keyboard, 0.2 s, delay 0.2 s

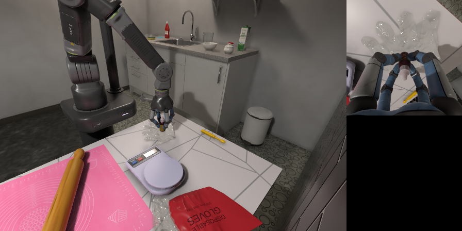R -40 446 680, 0 100 0, 89 0 46, 22, tips 0 -18 146, 20 0 146, 0 20 146, -19 0 147. Camera 482, 1 51 86, 100 -2 0

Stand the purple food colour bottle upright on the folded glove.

> z6 thumb 0 -3 0 index 2 0 0 middle 0 2 0 ring -3 0 0
